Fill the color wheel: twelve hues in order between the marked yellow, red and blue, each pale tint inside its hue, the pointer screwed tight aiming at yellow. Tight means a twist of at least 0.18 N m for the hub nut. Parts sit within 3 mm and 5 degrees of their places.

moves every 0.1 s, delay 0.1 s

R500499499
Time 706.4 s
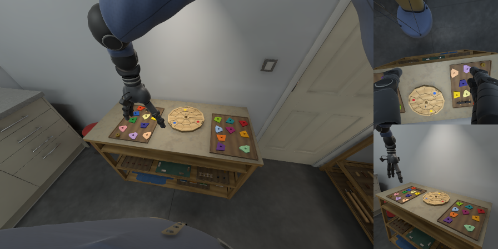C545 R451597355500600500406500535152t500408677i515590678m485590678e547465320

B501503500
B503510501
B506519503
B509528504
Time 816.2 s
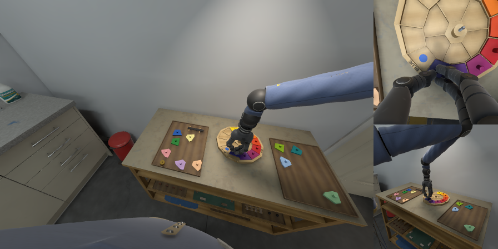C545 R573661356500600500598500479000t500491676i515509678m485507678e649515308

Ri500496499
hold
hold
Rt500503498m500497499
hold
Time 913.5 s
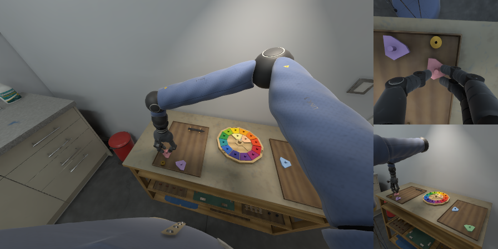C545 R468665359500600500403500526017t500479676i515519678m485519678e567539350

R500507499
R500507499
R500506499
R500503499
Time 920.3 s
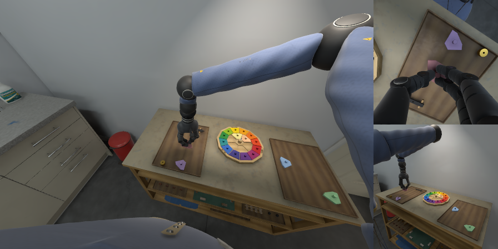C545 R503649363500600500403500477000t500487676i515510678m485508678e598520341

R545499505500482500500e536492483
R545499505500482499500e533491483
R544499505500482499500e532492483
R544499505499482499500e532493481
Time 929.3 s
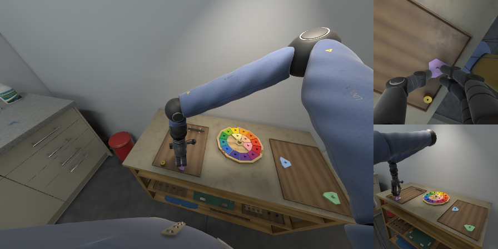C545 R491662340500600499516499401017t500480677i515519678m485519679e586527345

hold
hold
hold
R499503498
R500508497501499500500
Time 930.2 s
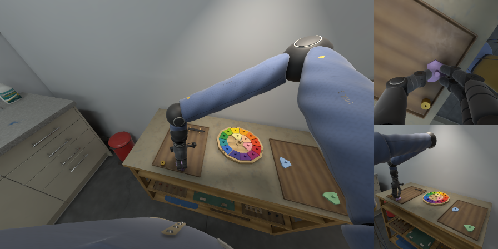C545 R491668340500600500517500402017t500480677i515519678m485519679e586532346

R498503499
R499501499
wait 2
Rt500505500i500495500m500495500
hold
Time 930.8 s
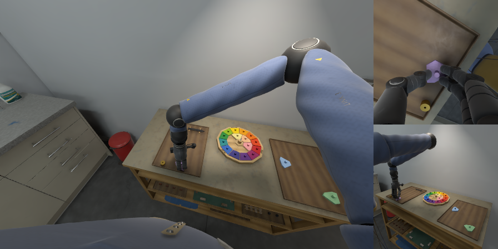C545 R491669340500600500517500402017t500480677i515519678m485519678e586533347

Rt500505500i500495500m500494500
Rt500505500i500495500m500495500
Rt500505500i500495500m500495500
Rt500505500i500495500m500495500
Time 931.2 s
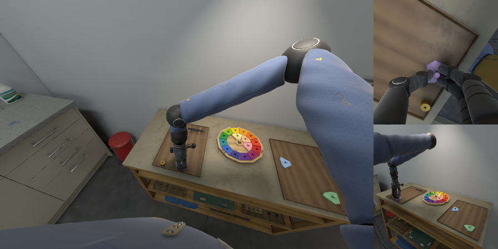C545 R491669340500600500517500402006t500485677i515514678m485513678e586533347

Rt500499500i500495500m500495500
R500502498499500500500t500503499i500498499m500498499
Rt500506497i500497498m500497498
hold
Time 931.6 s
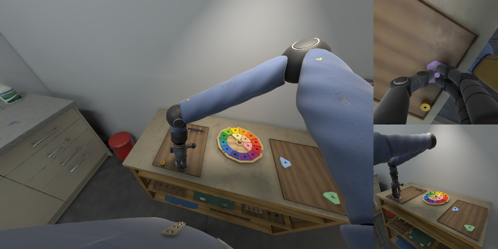C545 R491669340500600500517500401001t500486677i515510678m485509678e586533347

R499501499t500506498i500497499m500497499
R499499499
R499497499e500496499
R499493499
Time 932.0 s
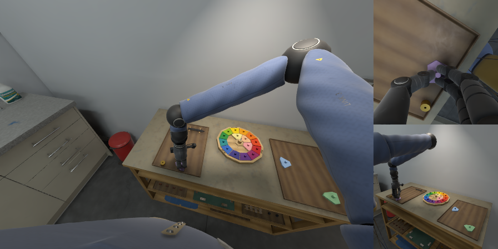C545 R491669340500600500517500401000t500488676i515510678m485509678e586533347

R499487499
R499482500
R500478501
R503476501500499500500
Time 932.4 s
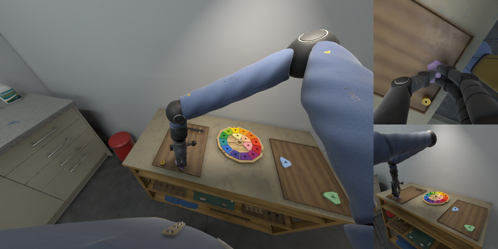C545 R491663340500600500517500401000t500489676i515510678m485509678e586528346

R508475502500498500500
R516477504500496500500
R525481507500494500500
R532486508500492500500e532485486
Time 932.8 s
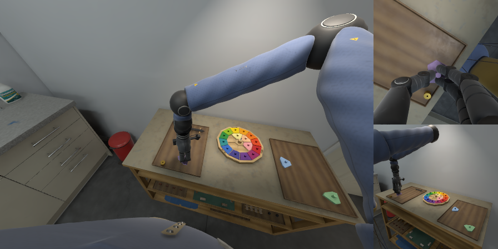C545 R497653341499600500522500402000t500489676i515510678m485509678e592520343

R538491509499491499500e535487484
R541496510499491499500e538492483
R542498511500490500500e539496482
R543498511500490500500e539496481
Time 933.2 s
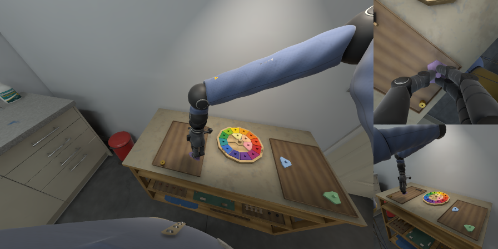C545 R514649346499600500535500406000t500489676i515510678m485509678e607515336

R545500510500490499500e538497480
R545499510500489499500e537497479
R545498511500489499500e536496478
R545498511500490499500e534496477
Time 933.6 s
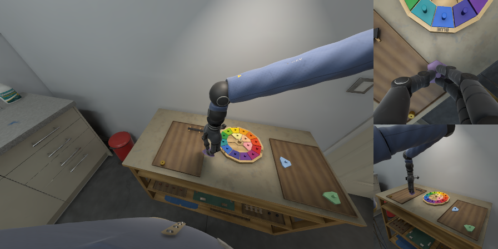C545 R536650351500600499551500414000t500489676i515510678m485509678e627512324

R544498511500490499500e532496477
R543498511500490499500e530497477
R544499512500490499500e528498477
R544500512500489499500e527498477
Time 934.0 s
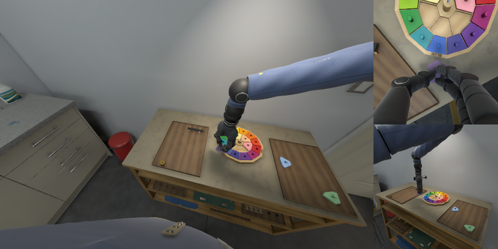C545 R553649356500600499562499422000t500489676i515510678m485509678e637511317

R543498511500489500500e525498478
R542500509500490500500e523499479
R541502510501491499500
R539505509501491499500
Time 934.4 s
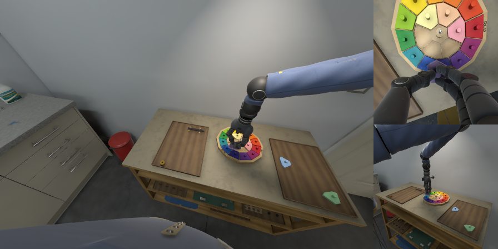C545 R573650361499600499574500433000t500489676i515510678m485509678e648510307

R535508508500492499500
R527513505500494499500
R515517504500496499500
R506519502
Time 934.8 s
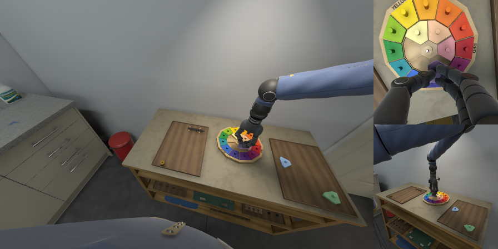C545 R587655364500600499581499441000t500489676i515510678m485509678e654512301

R501516500e501511504
R499511500501500500500i500497499e501507503
R498506499
R498503499
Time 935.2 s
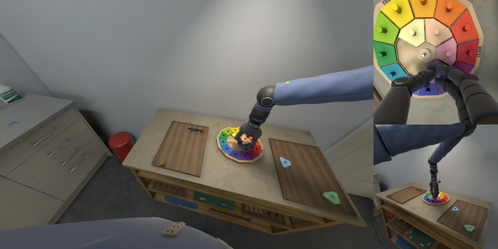C545 R588663365500600499582499442000t500489676i515509678m485509678e654517303

hold
hold
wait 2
R499499500500499500500
R498500501500498500500
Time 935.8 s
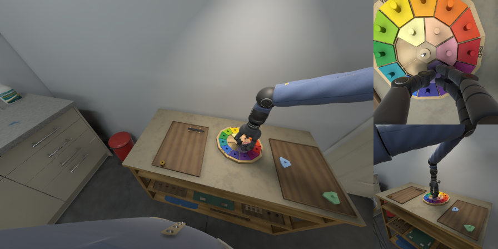C545 R588663365500600499582500442000t500489676i515509678m485509678e654517304

R498501501500497500500
R498501501
R498500500
R498500499
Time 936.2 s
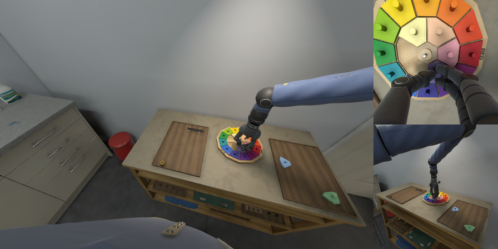C545 R587664365500600499583500445000t500489676i515509678m485509678e654518304

R499501499e503508499
R499502499e506513498
R499502499e507516498
R498502500e506515499
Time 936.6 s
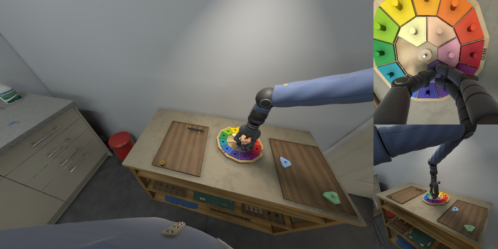C545 R588664365500600499583500445000t500489676i515509678m485509678e655520304

Re503510500
hold
hold
hold
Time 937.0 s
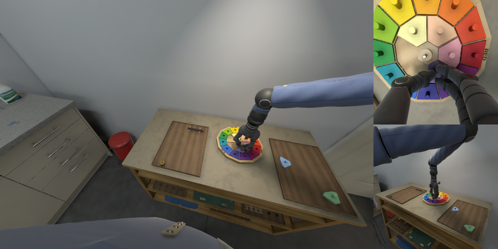C545 R587665365500600499583500445000t500489676i515509678m485508678e656523304

Rt500503499i500498499m500498499
Rt500498500i500503500m500503500
Rt500492500i500508500m500509500
Rt500491500i500509500m500510500
Rt500492500i500509500m500510500
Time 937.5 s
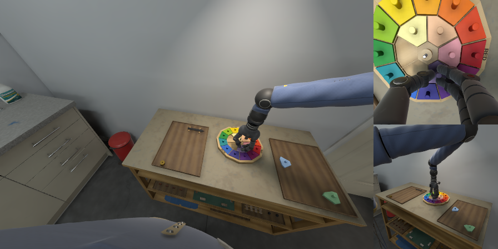C545 R587665365500600499583500445006t500485676i515514678m485513678e656523304

Ri500505500
Ri500501500m500502500
hold
R499498499m500499500
R499496499
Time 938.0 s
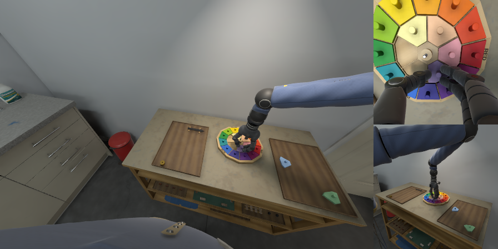C545 R587665365500600499583500445018t500479676i515519678m485520678e656523304

R499491500
R499486500
R499481499
R500477499500501500500t500501501
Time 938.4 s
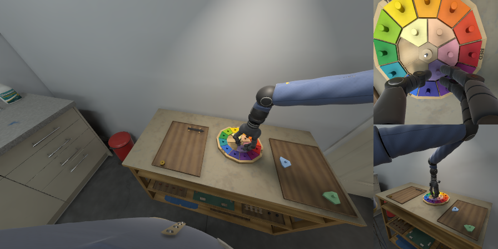C545 R587661365500600500583500445018t500479676i515519678m485519678e656522303

R507477496500504500500
R516480493500509500500
R523484490500513500500
R526489488500515500500e517498477
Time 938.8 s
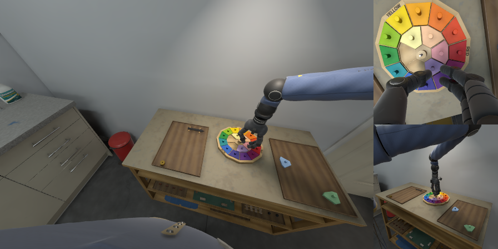C545 R593652364500600500578500437017t500480677i515519678m485519678e660517297

R528494488500516499500e517500477
R529497489500517499500e517504477
R529499488499518500500e518506476
R530499488499518500500
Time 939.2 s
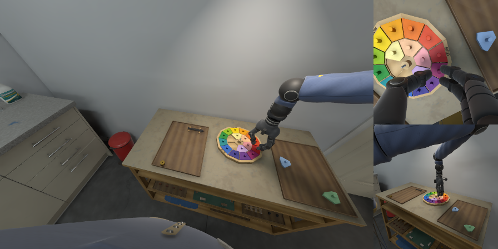C545 R605651359500600500560500420017t500480677i515519678m485519678e668516286

R531499488500517500500
R531500487500517499500
R531499487500517499500
R531498487500517499500e514505474
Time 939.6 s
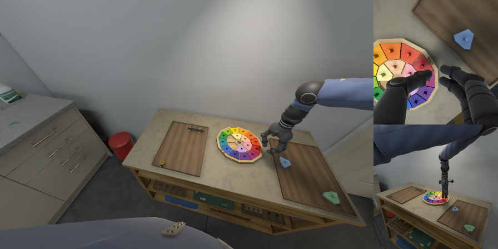C545 R619651353500600500536500407017t500480677i515519678m485519678e675519275

R531498487500517499500e513504474
R530498488500517500500e512506475
R529499489500517500500
R529500488500517499500
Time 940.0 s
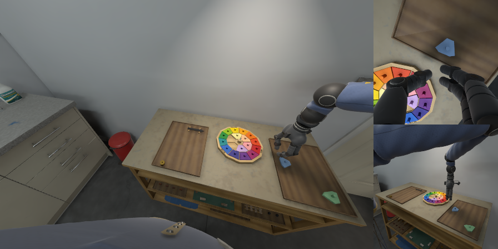C545 R635651348499600500508500400017t500480677i515519678m485519678e682522260

R528504487500516499500
R525508488500515499500
R519514491500512499500
R511519495500507500500e503511497
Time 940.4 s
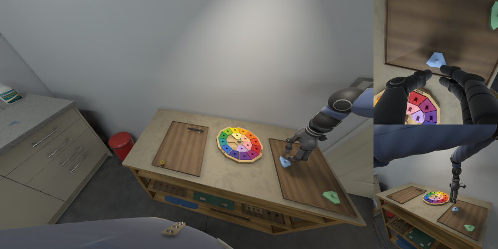C545 R645654344500600500487500401017t500480677i515519678m485519678e685525253

R505520498500503500500
R500516500
R498511500e503517501
R498506499e503518499
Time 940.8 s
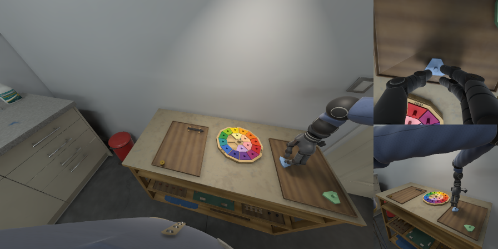C545 R647663343500600500483500402017t500480677i515519678m485519678e687531253

R499503499e503513497
hold
hold
hold
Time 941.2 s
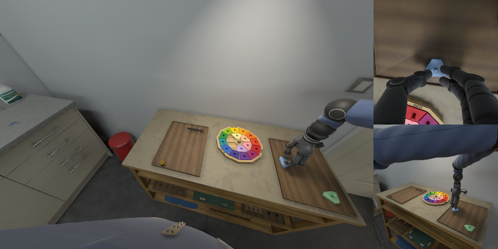C545 R647664343500600500483500401017t500480677i515519678m485519678e687534253

R499502500
R499505500499501500500
R499507500
R499506500
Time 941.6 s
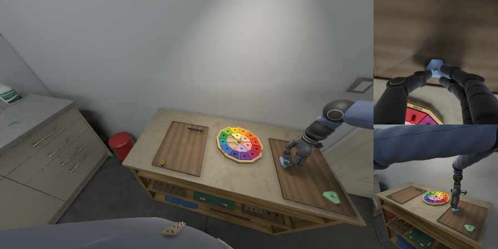C545 R647666343500600499482499402017t500480677i515519678m485519678e687535254

R499505499
R499503499
hold
R499500500
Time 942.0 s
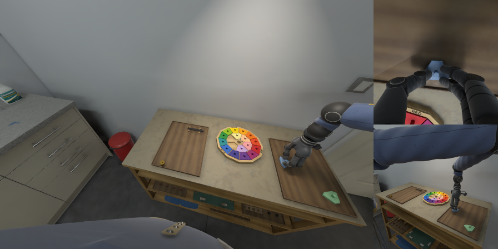C545 R648668343500600499482499402017t500480677i515519678m485519678e687536254

hold
Rt500499500
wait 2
Rt500505500i500496500m500496500
hold
Rt500505500i500496500m500496500
Rt500505500i500496500m500496500
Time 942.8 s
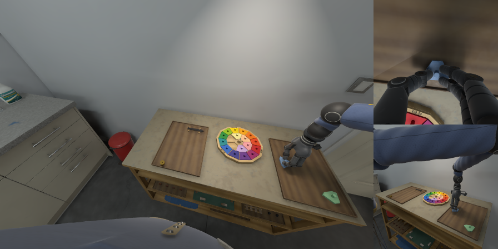C545 R648669343500600499482499402011t500483677i515516678m485517678e687536254

Rt500505500i500496500m500496500
Rt500505500i500496500m500496500
Rt500499500i500496500m500496500
Ri500495500m500496500
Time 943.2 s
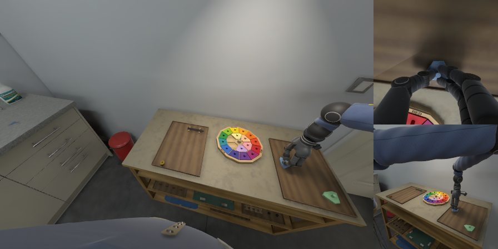C545 R648669343500600499482499402002t500488677i515512678m485512678e687536254

Ri500495500m500495500
Rt500502499i500499499m500499499
Rt500506498i500498498m500498498
Ri500497498
hold
Ri500497499
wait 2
R498496500
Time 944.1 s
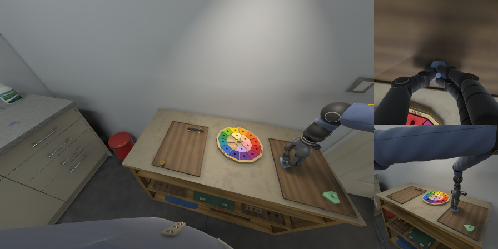C545 R648669343500600499482499402000t500489676i515510678m485510677e687536254

R498493500
R499489500
R499484499
R499479499
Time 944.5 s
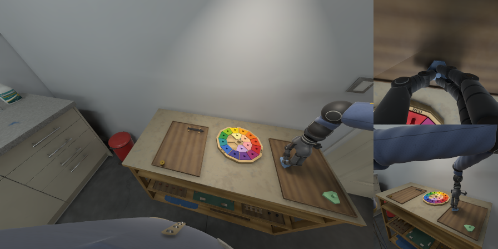C545 R647667343500600499482499402000t500489676i515510678m485510677e687535254

R498475500
R494474502500499500500e498488500
R488474504500497500500
R479477508500494500500
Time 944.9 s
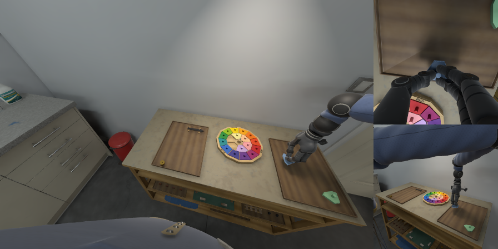C545 R646656344500600500483500401000t500489676i515510678m485510677e686530253

R472481512500492499500
R466487514499491499500
R462493515499489500500e487493530
R458497516500488500500e486494532
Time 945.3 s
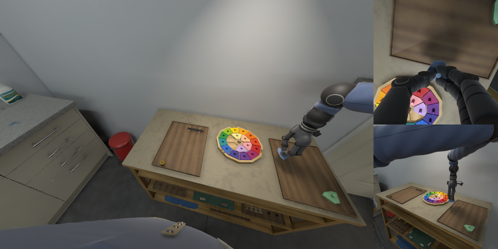C545 R636649349501600500493500400000t500489676i515510678m485510677e683526260

R457498517500488500500e484496534
R456499518500488500500e483498535
R456499518500488501500e482499534
R456497519501488501500e480498534
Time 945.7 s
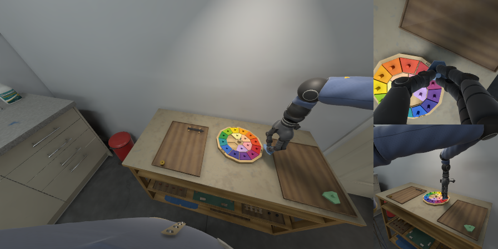C545 R618649356501600499512499401000t500489676i515510678m485510677e676523275

R456498519501487500500e478498534
R456499518500487500500e477500534
R456500517500488500500e477501533
R457501516500489501500e476501531
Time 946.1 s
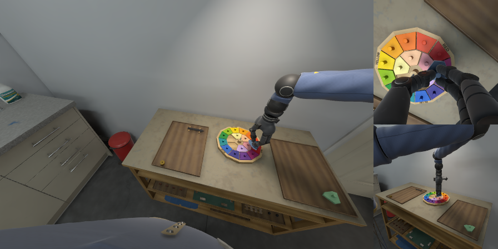C545 R599649364501600500531499405000t500489676i515510678m485510677e666521291

R458502515500489501500
R463507513501489500500
R469512512501491500500
R480517507500495500500
